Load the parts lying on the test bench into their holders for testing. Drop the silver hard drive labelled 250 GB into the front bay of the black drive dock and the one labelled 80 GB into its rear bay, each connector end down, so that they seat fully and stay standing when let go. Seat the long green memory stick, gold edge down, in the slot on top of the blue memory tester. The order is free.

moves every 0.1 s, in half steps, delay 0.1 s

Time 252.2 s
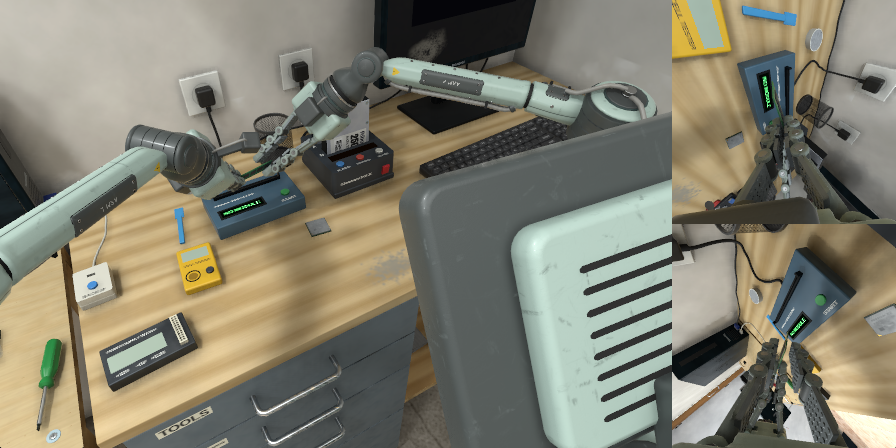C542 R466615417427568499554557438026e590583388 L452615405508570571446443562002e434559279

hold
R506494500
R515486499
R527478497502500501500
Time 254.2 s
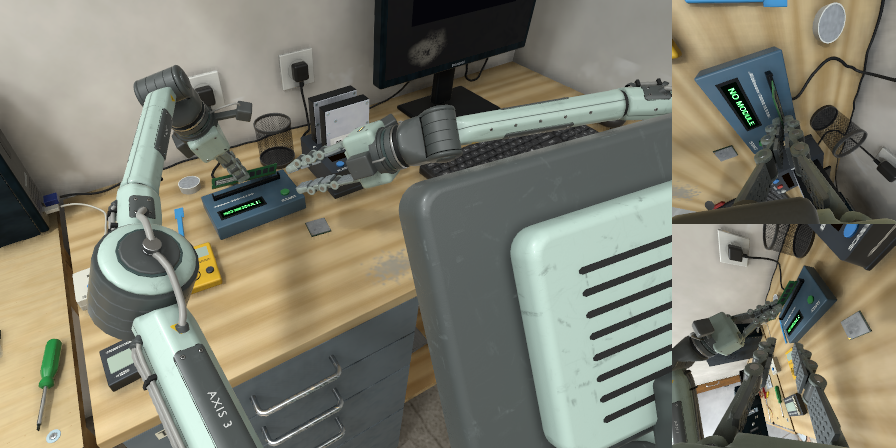C542 R483613402418548531539586468026e618574383 L449627426521589540454472584002e454579318

hold
L499500502502500494500
L499500502506502490500
hold
L500500500501502496500
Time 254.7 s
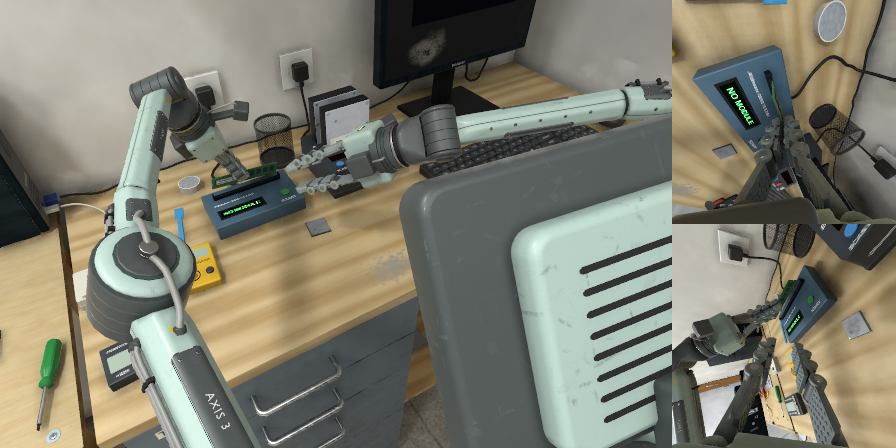C542 R483612402418548531539586468026e617573383 L449627426525587542453472584002e452580317

hold
hold
L500504500
L500508500
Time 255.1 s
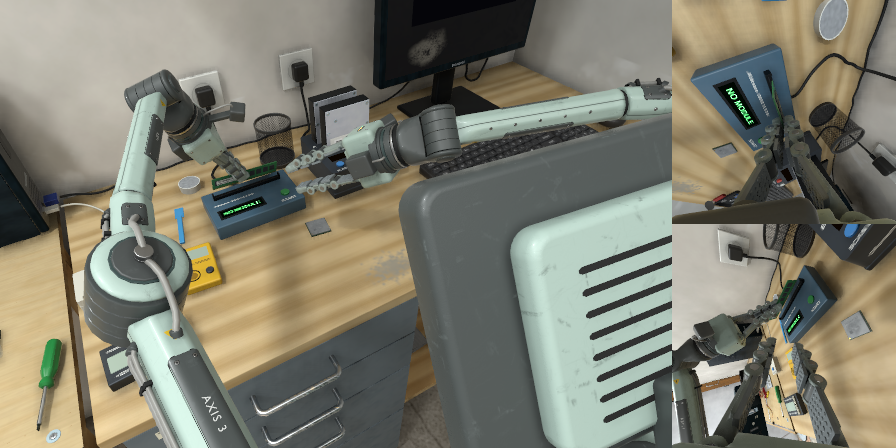C542 R483612402418548531539586468026e617573383 L449627426526587542454473584002e453581318

L500510500
L500508500
L501506503
L505502504
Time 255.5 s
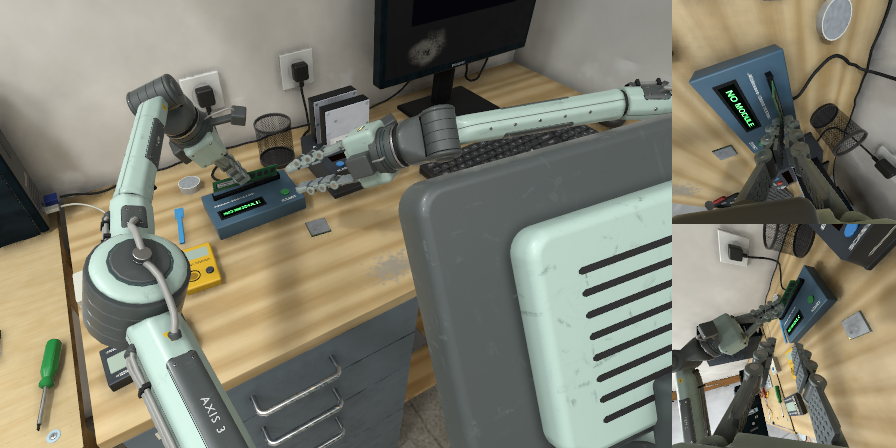C542 R483612402418548531539586468026e617574383 L449628426526587542454473584002e452582318

L504504501503502497500
L500506500505502491500
L500508500
L501508498
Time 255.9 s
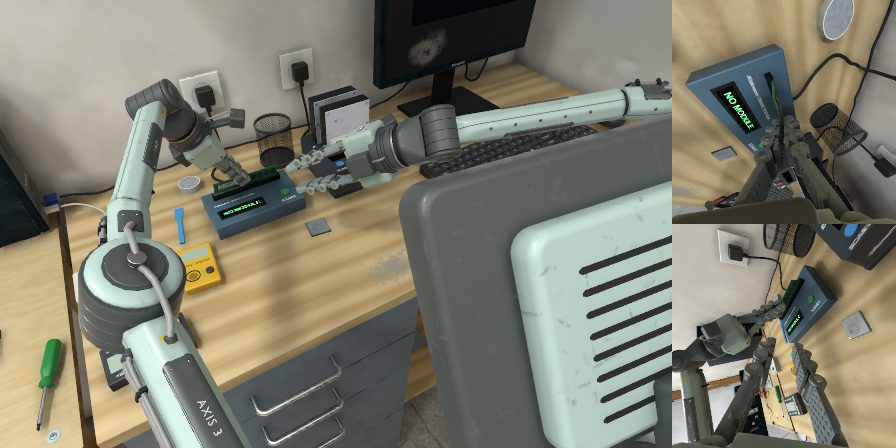C542 R483612402418549531539586468026e617574383 L449630426530585544453473584002e450583317

hold
L502504501
hold
hold
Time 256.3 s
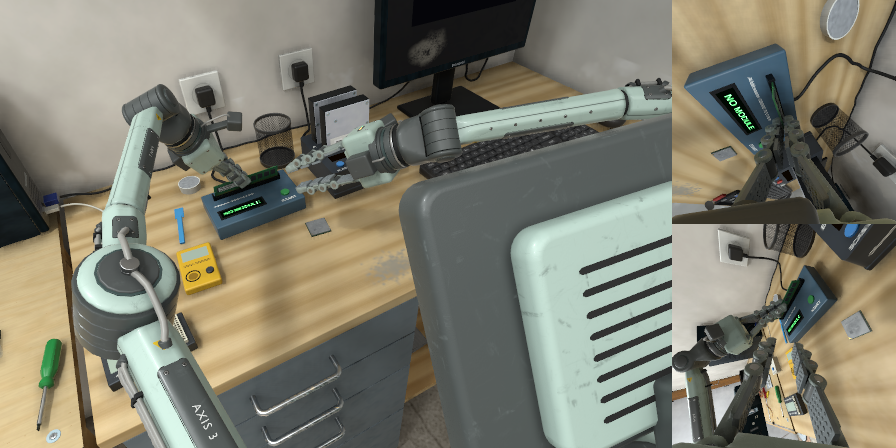C542 R483612402418548531539586468026e617574383 L449630426530584544453472584002e450583316

L503504499
L503504497
L504504495
L504504495
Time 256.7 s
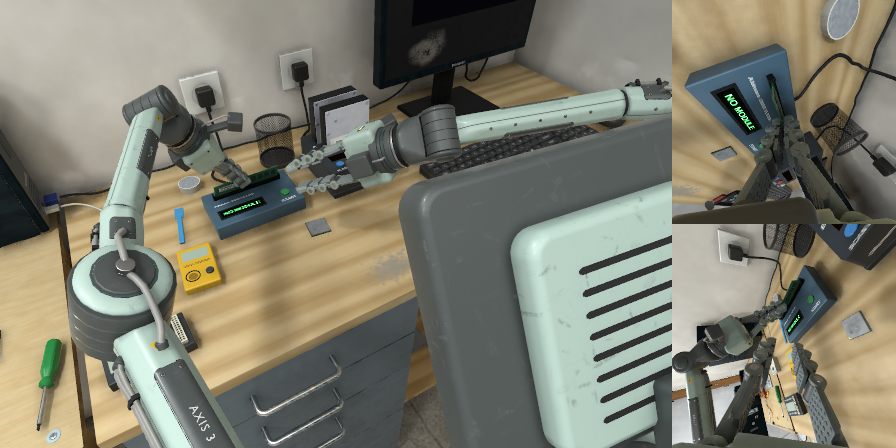C542 R483612402418548531539586468026e617574383 L449630426529584545453472584002e449583315

L504504495498504499500
L504506495
L504508495499502497500
L503508497499498497500
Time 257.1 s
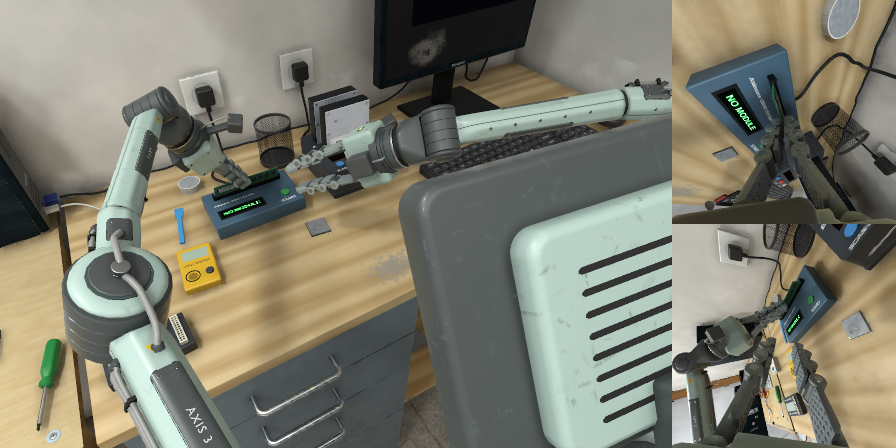C542 R483612402418548531539586468026e617574383 L449630426530584545454471584002e448583315

L501508496
L501512498496502499500
hold
L500514500
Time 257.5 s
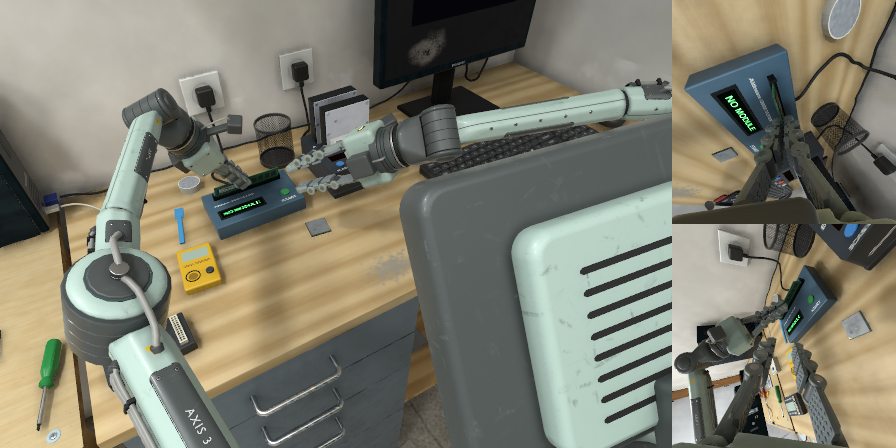C542 R483612402418548531539586468026e617573383 L449631426530584545454471584002e448583315

hold
hold
hold
L500516500496500499500
L499518502493500497500
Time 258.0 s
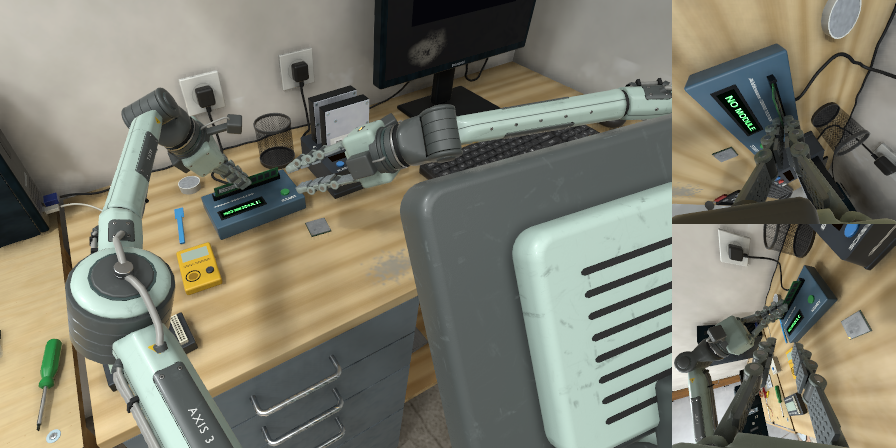C542 R483612402418548531539586468026e617574383 L449631426531584545454472584002e449584316

L499518502491500496500
L499518502493500497500
L499514502494500498500
L499508502496500499514
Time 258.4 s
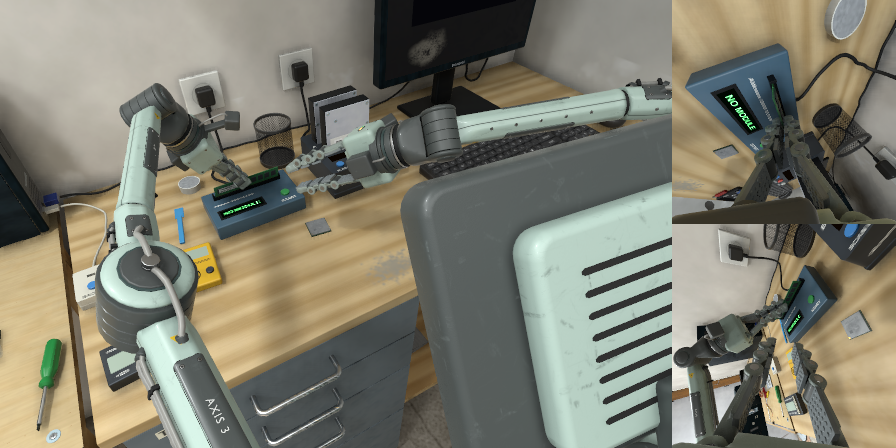C542 R483612402418548531539586468026e617574383 L449631426533585542453477585002e454586320

L500508500498500499508
hold
L500506500
hold
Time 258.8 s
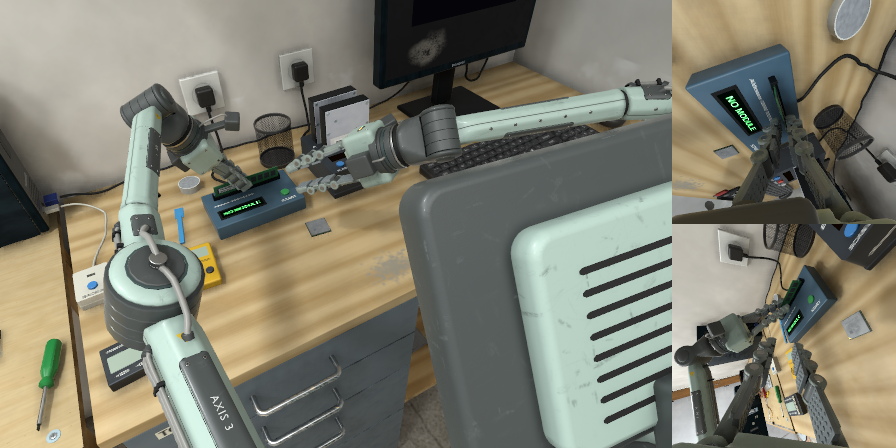C542 R483613402418549531539586468026e617574383 L449632426533585541453477585014e454586320

hold
hold
L500490500
L500480500
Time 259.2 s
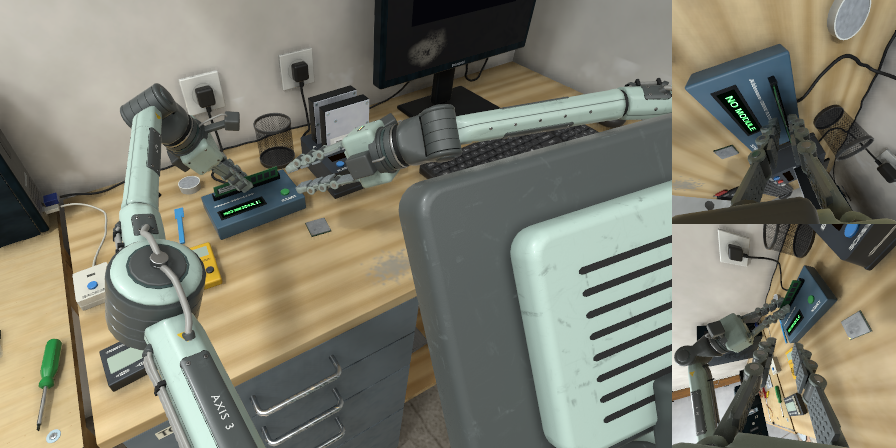C542 R483612402418548531539586468026e617573383 L449631426533585541453477585014e454586320

L499470502
L499468502
L500470500
L500476500498496499500
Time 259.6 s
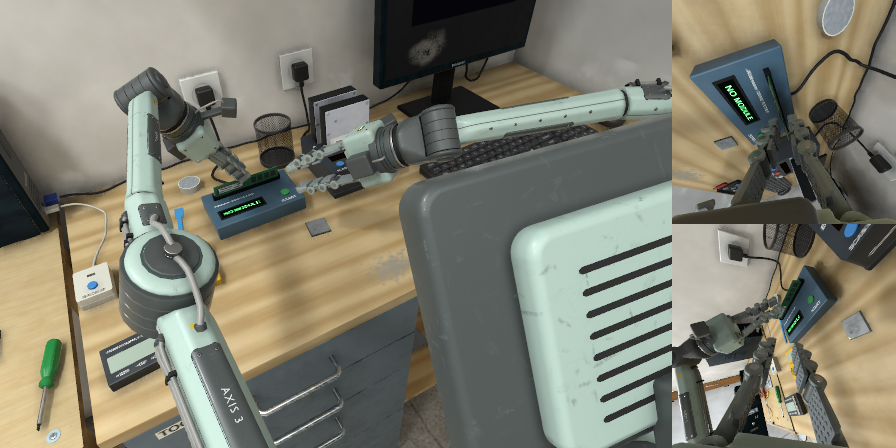C542 R483612402418548531539586468026e617574383 L449624426533585541453477585014e458584322

L499488502496478499500
L501498503493456497486
L503500499490438492500e463450458
L506500500488428491500
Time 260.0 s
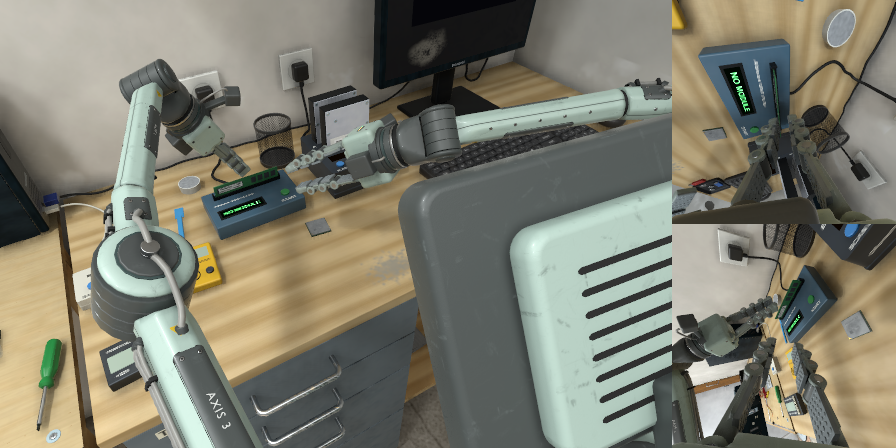C542 R483612402418548531539586468026e617573383 L449622427523587545429483568014e453577317

L504502500488424491500
L504502501487424491500
L504502501487424491500
L506502500488422491500e538482519
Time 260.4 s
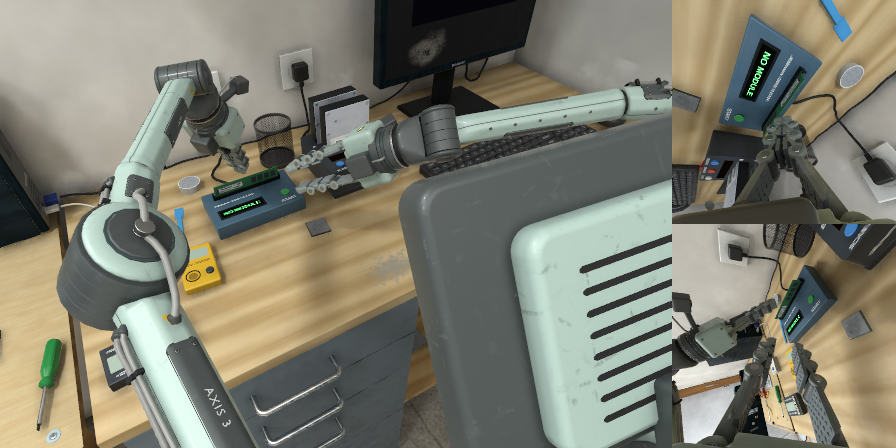C542 R483613402418549531539586468026e617573383 L450623427502590543402494519000e457569316

L506502500488422491500e539502526
L504500500488424491500
L504502500488434491500e548524538
L504502500491448495500
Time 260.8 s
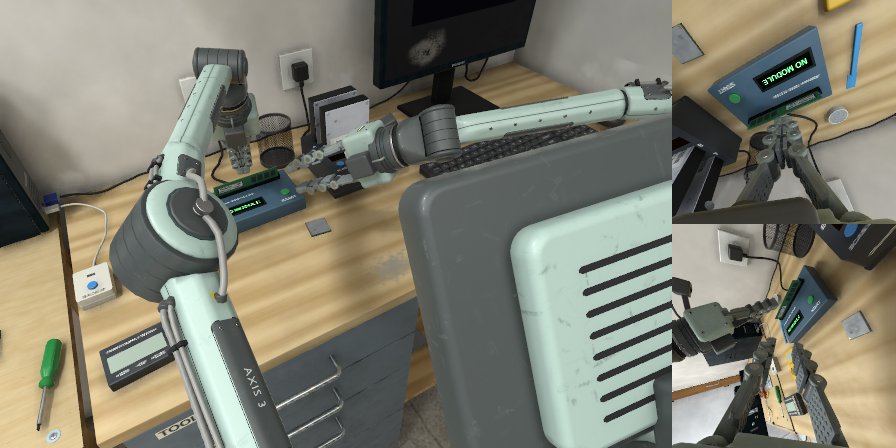C542 R483612402418548531539586468026e617573383 L451623427487594532407499464000e466571323

L503504499495470496500
L502500501498490499500
hold
hold
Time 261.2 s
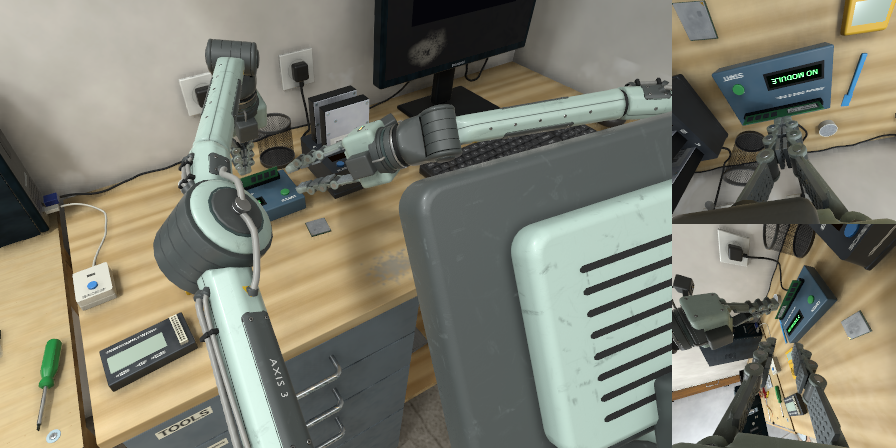C542 R483612402418548531539586468026e617573383 L452623427484595528413500451000e470573326

L499512502
L499522504
L499522504
L499514502
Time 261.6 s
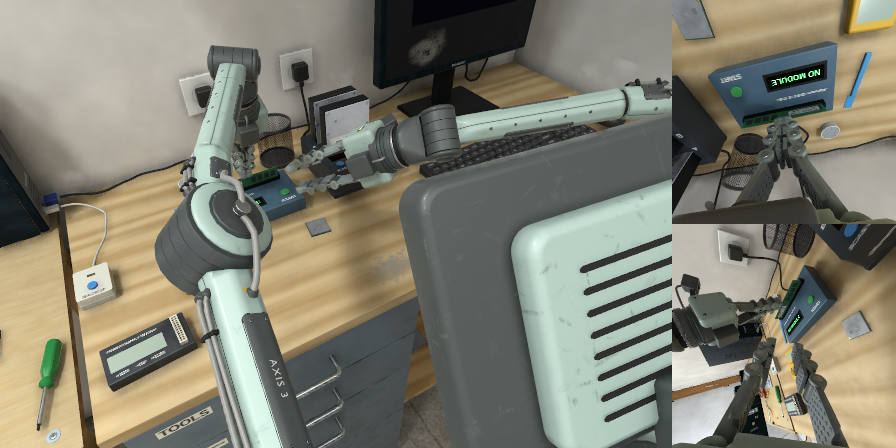C542 R483613402418549531539586468026e617573383 L451627428484595528412500452000e470575326

L499512502
L499516504
L499522504
L499530504
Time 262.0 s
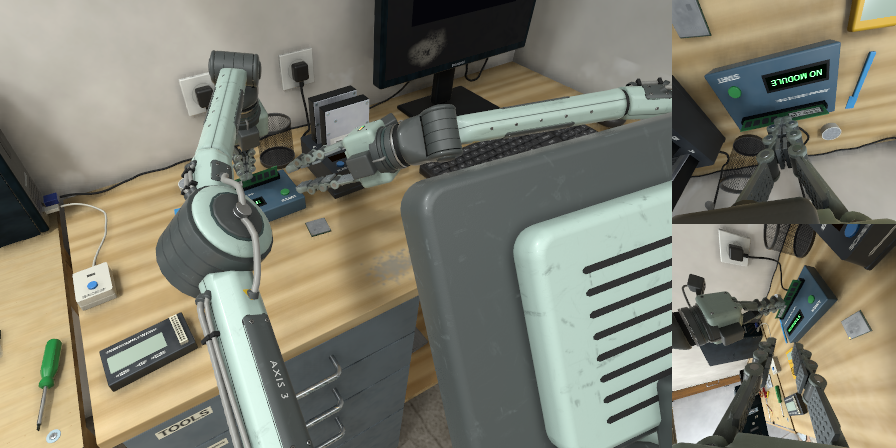C542 R483612402418548531539586468026e617573383 L451627428484594529412500452000e470575326

hold
L502532501
hold
hold
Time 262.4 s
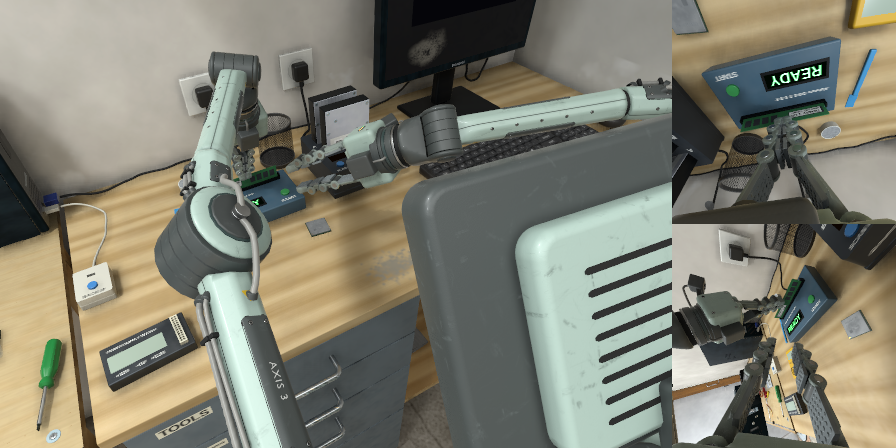C542 R483612402418548531539587469026e617573383 L451627428483594530413500452000e469575326

L502518501
L502506501
L502490501
L501476498
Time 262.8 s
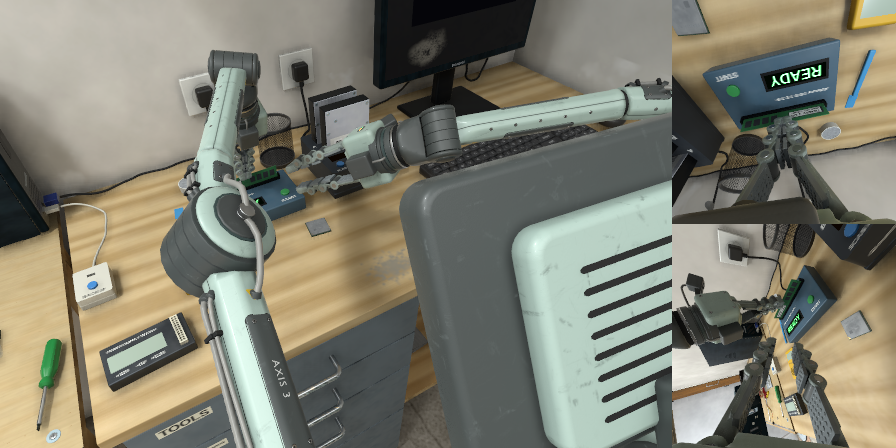C542 R483613402418549531539586468026e617574383 L451627428484595528412500452000e471576327

L500468496
L499470491500500500540
L496468477500500500540
L488458463500500500540
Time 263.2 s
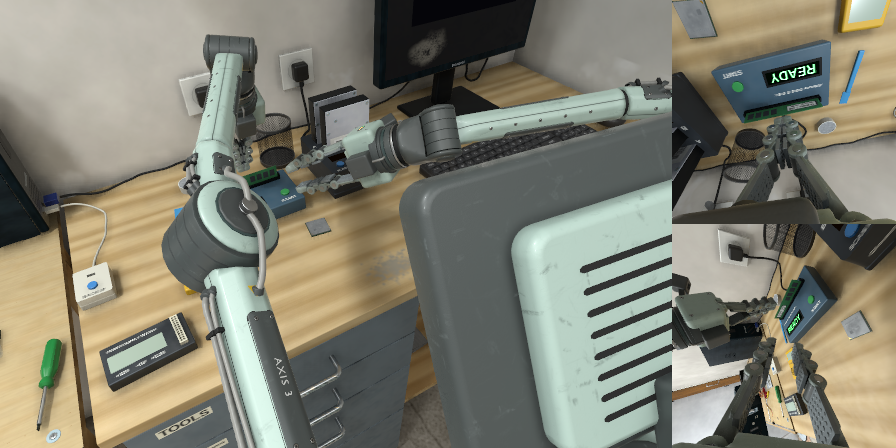C542 R483612402418548531539586468026e617573383 L451621427484595528412500452000e471574326

L483450449500500500540
L485454445498500499540
L486466454499500497536
L491478469
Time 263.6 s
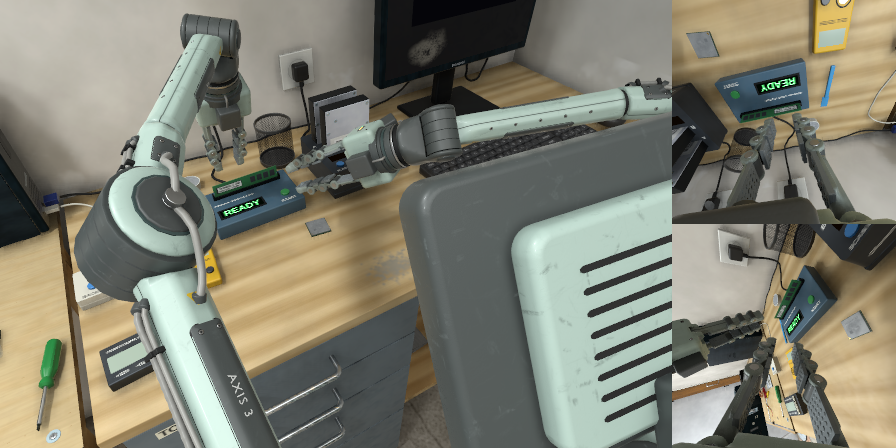C542 R483612402418548531539586468026e617573383 L447610415484595528412500452041e460560313

L495488485
hold
L500500500
hold
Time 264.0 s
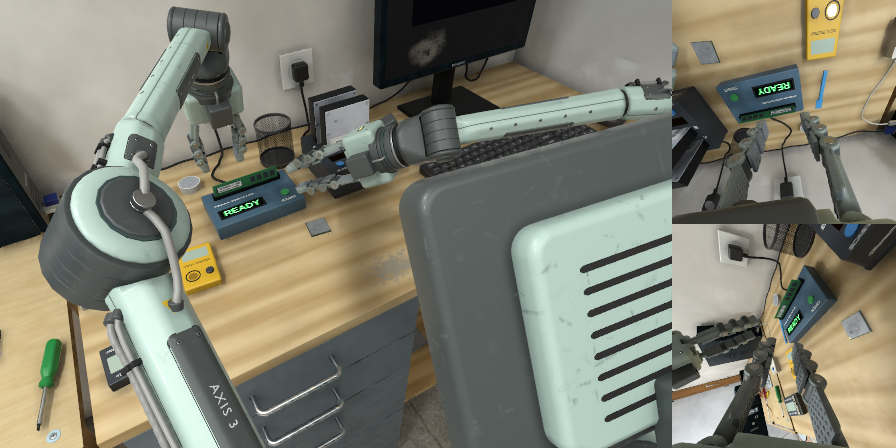C542 R483612402418548531539586468026e617573383 L447609413485595528412500452050e459559311

hold
hold
hold
hold
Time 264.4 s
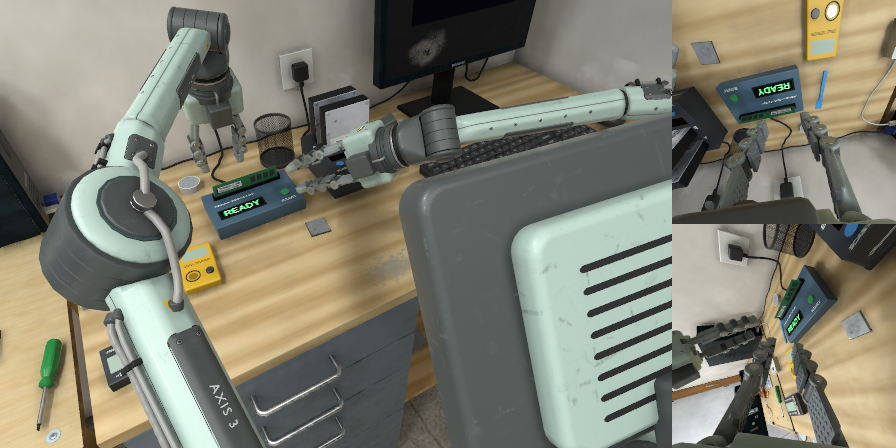C542 R483612402418548531539586468026e617573383 L447609413485595528412500452050e459559311

hold
hold
